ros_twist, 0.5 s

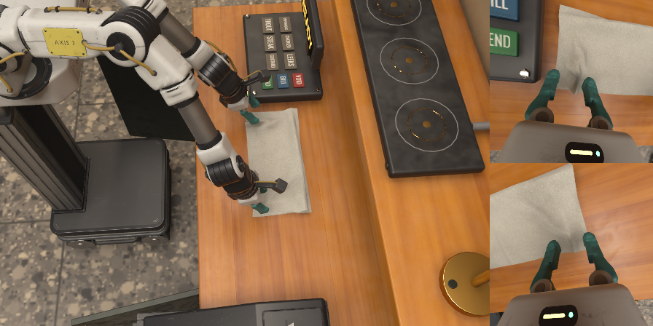R 557 -396 946, 41 0 -91, 0 -100 0, 35. L 556 -149 946, 48 -6 -87, -12 -99 0, 35. Camera 492 -832 2013, 3 45 -89, 100 -7 0

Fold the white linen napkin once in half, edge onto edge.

right_twist: {linear: {x: -0.077, y: 0.002, z: 0.094}, angular: {x: 0.00, y: 0.00, z: 0.00}}
right_gripper: {position: 0.035}
left_twist: {linear: {x: -0.078, y: 0.001, z: 0.093}, angular: {x: 0.00, y: 0.00, z: 0.00}}
left_gripper: {position: 0.035}
